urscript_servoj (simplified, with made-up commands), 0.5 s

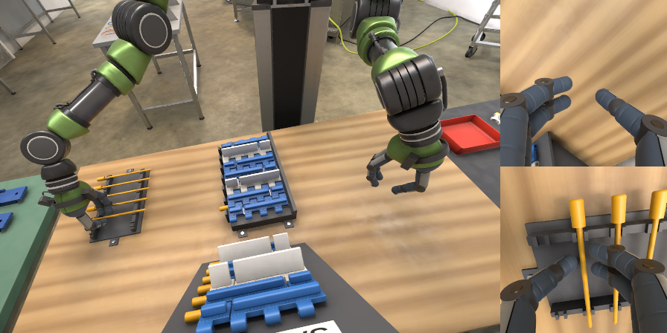R joints 30 26 47 33 -54 115, 581 -460 34, -8 -3 -100, -93 -35 9, 13, tips 0 -16 146, 12 14 147, -12 15 146. L joints 0 -7 105 -30 -81 -119, 443 265 122, -4 -7 -100, 49 87 -9, 25, tips 0 22 145, 12 -20 146, -12 -21 147. Torso joints 793. Base. Camera 791 58 576, -61 -20 -77, -19 98 -10
right: servoj([0.5162, 0.4623, 0.8224, 0.5716, -0.9446, 2.0085])
right: rq_move(228)
right: set_thumb([0.000, -0.016, 0.146])
right: set_index([0.012, 0.014, 0.147])
right: set_middle([-0.012, 0.015, 0.146])
left: servoj([0.0008, -0.1221, 1.8394, -0.5306, -1.4085, -2.0809])
left: rq_move(204)
left: set_thumb([0.000, 0.022, 0.145])
left: set_index([0.012, -0.020, 0.146])
left: set_middle([-0.012, -0.021, 0.147])
set_torso([0.793])
set_base([0.000, 0.000, 0.0000])

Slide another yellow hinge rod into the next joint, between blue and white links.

right: servoj([0.5159, 0.4627, 0.8145, 0.5740, -0.9357, 2.0029])
right: set_thumb([0.000, -0.015, 0.146])
right: set_middle([-0.012, 0.015, 0.147])
set_base([0.000, 0.000, 0.0002])
